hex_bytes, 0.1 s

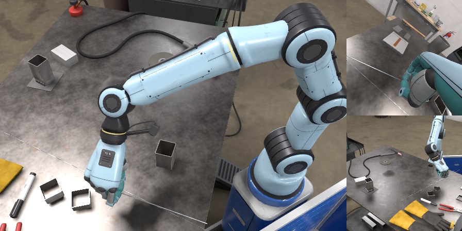R -146 803 408, 0 100 0, -27 0 -96, 0, tips 21 49 128, 22 63 129, 8 53 77, -12 50 68, -26 49 62. Camera 1723, 0 76 65, 100 0 0

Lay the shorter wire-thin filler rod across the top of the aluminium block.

7ED7E976C800800800FFF800800800800800800800800800800800800800800800
